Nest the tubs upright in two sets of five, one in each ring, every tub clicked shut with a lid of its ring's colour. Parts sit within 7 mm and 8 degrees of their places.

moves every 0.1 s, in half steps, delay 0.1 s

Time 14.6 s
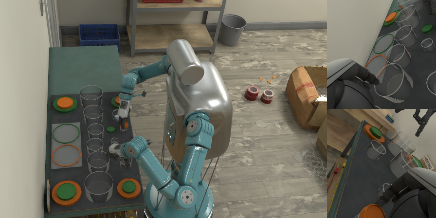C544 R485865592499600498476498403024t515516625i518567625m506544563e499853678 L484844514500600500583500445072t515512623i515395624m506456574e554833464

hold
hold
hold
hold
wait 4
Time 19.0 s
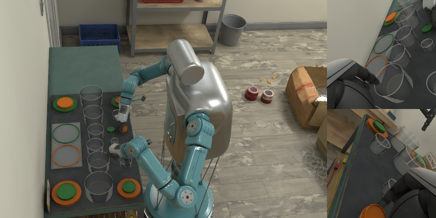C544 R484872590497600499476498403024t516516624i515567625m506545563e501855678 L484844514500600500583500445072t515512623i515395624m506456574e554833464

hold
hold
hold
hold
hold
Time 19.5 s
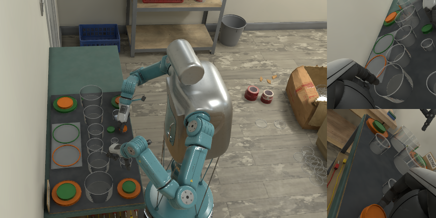C544 R484872590497600499476498403024t515516624i515567625m506545563e501855678 L484844514500600500583500445072t515512623i515395624m506456574e554833464

hold
hold
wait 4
R499498503
R499486505
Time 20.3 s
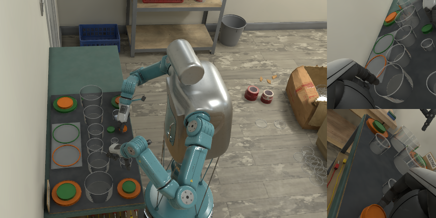C544 R484872590497600499476498403024t515516624i515567625m506545563e501855678 L484844514500600500583500445072t515512623i515395624m506456574e554833464

R493464516500502500500
R487444530500504500500
R478444554500506500500
R472456572500508500500
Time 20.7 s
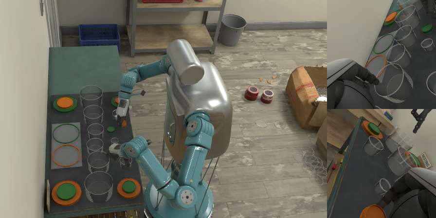C544 R482862597497600499474498404024t515516624i515567625m506545563e498850683 L484844514500600500583500445072t515512623i515395624m506456574e554833464

R469476578500508500500t501525495i504476492
R471492574499508498500
R476502555
R485506534502504499500
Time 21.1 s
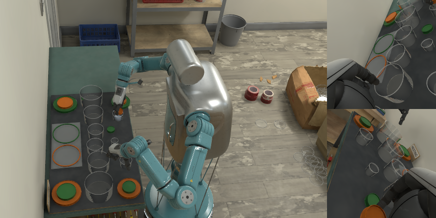C544 R476859612497600499469498405025t514516624i515567625m506545563e504843696 L484844514500600500583500445072t515512623i515395624m506456574e554833464

R493504516
Rt502524495i504477492
hold
hold
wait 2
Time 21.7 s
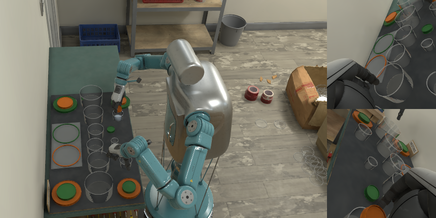C544 R475860614497600500468499405025t514516624i515567625m506545563e505843698 L484844514500600500583500445072t515512623i515395624m506456574e554833464

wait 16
R498514501498500497500
R498528501497500495500
R501534502
R500530500
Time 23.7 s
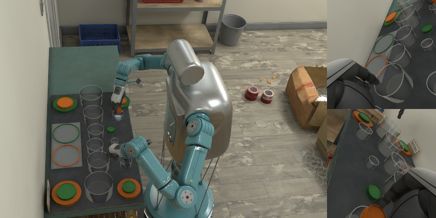C544 R475863614500600498468498405025t514516624i515567625m506545563e507844699 L484844514500600500583500445072t515512623i515395624m506456574e554833464

R500518500t503524495
hold
hold
hold
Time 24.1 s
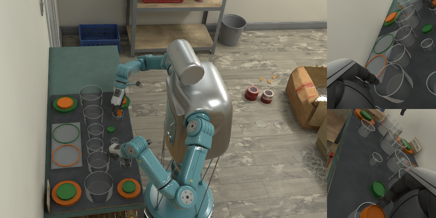C544 R475866614499600498468498405025t515516624i515567625m506545563e508845699 L484844514500600500583500445072t515512623i515395624m506456574e554833464

hold
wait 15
Rt502522496i503479493 L498500513500502500500t500499500i500504501
R500500500t501510499i501490498 L494500529500504500500t500494502i500512502
Rt500499500i501500500 L488500555500506500500t500489501i500517501
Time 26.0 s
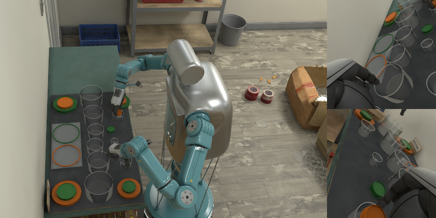C544 R475866614499600498468498405025t515516624i515567625m506545563e508845699 L484844515500600500583500444071t515512623i515396624m506456574e553833464

R499498503t500499500i500501500 L484500576500508500500t500485501i500514501
R500488507t500499500i500502500 L481500592500508500500i500504500
R500476516t500499500i500502500 L481500599501510502500t500496500i500501500
R501468538t500497500i500503500 L482500601501510502500t500496501i500509500m500500499
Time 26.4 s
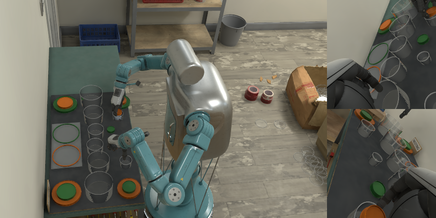C544 R475864615500600498468498405029t515513624i515569625m506545563e508843700 L481844532500600500580500439047t515496625i515412626m506456574e536837474

R502466563t500493500i500513500m500499505 L481500599501510502500t500498500i500501500m501500500
R503482586t500489500i500517500m500498507e559438574 L479500600500510500500t500498500i500500499
R504502595t500486500i500519500m500499507e577426578 L482498596501510502500i500497499
R503518577t500488500i500515500m500500506 L487498577501508502500t500501500i500501500m499500500
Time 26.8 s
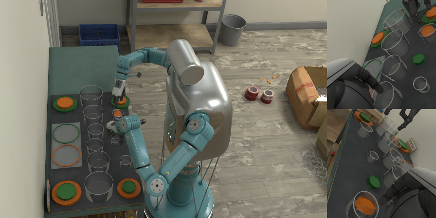C544 R476860629499600498468498405044t515505625i515584626m506543569e519831714 L476844553500600500575500434043t515494625i515415625m507456574e521839487

R503524554t500494500e545428541 L491500556t500492500i501509500m499500498
R502526540t501500500m500501503e532428532 L490502543502504499500t500501499i500500501m499500500
R501526538e527436523 L490500543t500500499i500499500
R500528537m500500501e528466516 L490504554501506502500t500502500i500495500m500500501
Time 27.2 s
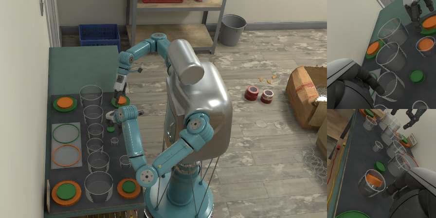C544 R477864641500600498468498405058t515497625i515596626m506544574e528816721 L474844565500600501572501431039t515492625i515418626m506456574e515838495

R500530532e527504507 L486514575501508502500
R501526525e524524502 L480530590501510502500i500498500
Re514516501 L481550594501510502500
R502504503 L485566582501508502500
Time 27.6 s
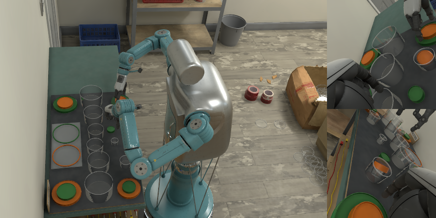C544 R476869646499600498468498405057t516498625i515596626m506544574e532818722 L472847579499600501569501428042t515493625i515415625m506456574e511839504

L490574559
L494576534503502501500
L496574514
L499564503
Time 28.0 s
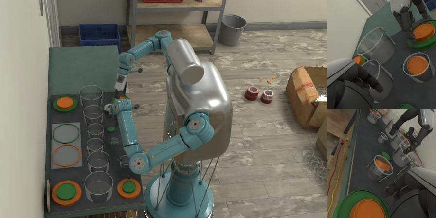C544 R477870647500600498468498405057t516498625i515596626m506544574e532818722 L469864592499600502566502425042t516493625i515414625m506456574e513847513

L500548500500500500500
L500530500
hold
hold
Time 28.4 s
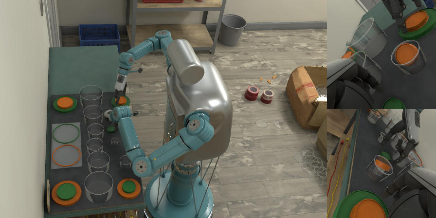C544 R477870647500600498468498405057t516498625i515596626m506544574e532818722 L469873592499600502566502425042t516493625i515414625m506456574e515850513

hold
R501484495
R502468487
R503462473e469432502
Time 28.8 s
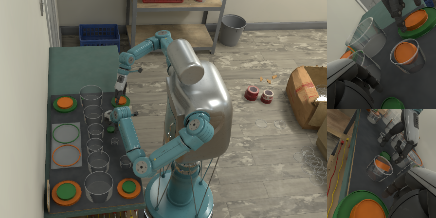C544 R477868646500600498468498405057t516498625i515596626m506544574e531816722 L469873592499600502566502425042t516493625i515414625m506456574e515850513

R504468463e448366498
R505476453e436340477
R508486442500500500500e428366456
R511494438
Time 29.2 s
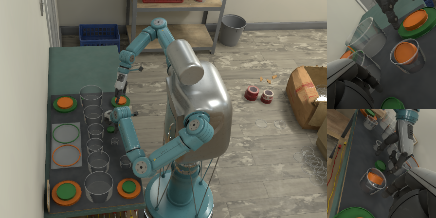C544 R478862638500600499468499405057t516498625i515596626m506543574e518788718 L469872592499600502566502425042t516493625i515414625m506456574e515850513

R511502443
R507508457
R505514469
R503514485 L500500500
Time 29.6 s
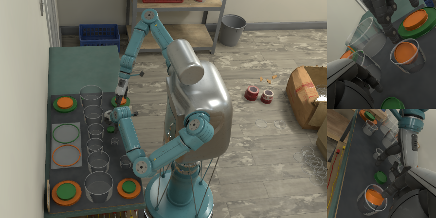C544 R479862628499600499468499405057t516498625i515596626m506543574e509780710 L469873592499600502566502425042t516493625i515414625m506456574e515850513

R501514497
R499510505
R499506510
R498504513
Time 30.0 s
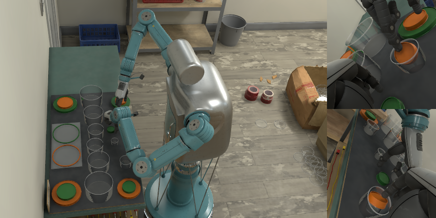C544 R480865627499600499468499405057t516498625i515596626m506543574e507780709 L469873592499600502566502425042t516493625i515414625m506456574e515850513

R498504513
R499504510
R499504510
R499504510
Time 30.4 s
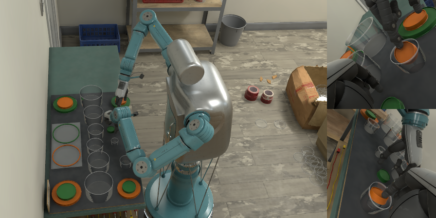C544 R479866629499600499468498405057t516498625i515596626m506543574e509781711 L469873592499600502566502425042t516493625i515414625m506456574e515850513

R498504508
R499504505
R499502503
hold
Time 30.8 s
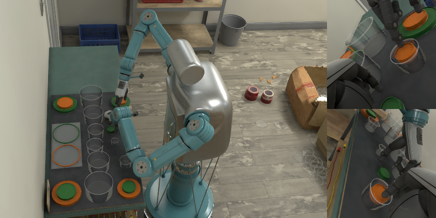C544 R479867631499600499468498405057t516498625i515596626m506543574e510782711 L469873592499600502566502425042t516493625i515414625m506456574e515850513

hold
R498504497
R496508493
R496510493
